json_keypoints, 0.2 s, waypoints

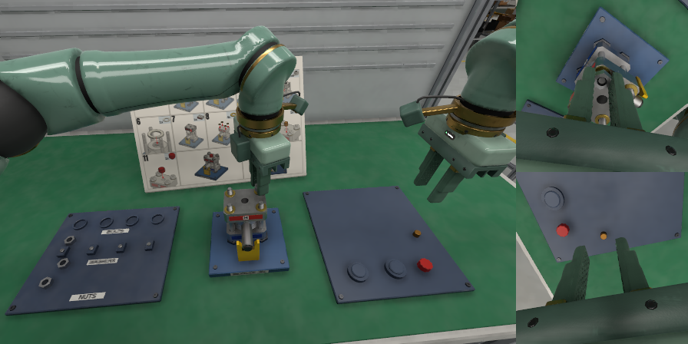R 469 -295 142, 0 0 -100, 100 8 0, 30. L 499 -4 120, 0 0 -100, -90 -44 0, 16. Base. Camera 184 -1 431, 75 0 -67, 0 -100 0
{"right": {"points": [469.0, -295.3, 261.6, 444.0, -297.3, 141.6, 493.7, -293.2, 141.6]}, "left": {"points": [500.0, -4.2, 240.0, 483.0, -12.1, 120.1, 515.8, 3.9, 119.9]}, "base": [0.0, 0.0, 0.000]}

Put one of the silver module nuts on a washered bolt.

{"right": {"points": [468.9, -295.2, 261.7, 443.9, -297.1, 141.7, 493.6, -293.0, 141.7]}, "left": {"points": [500.7, -4.3, 240.5, 485.7, -8.8, 120.5, 514.5, 0.6, 120.4]}, "base": [-0.1, 0.0, 0.000]}
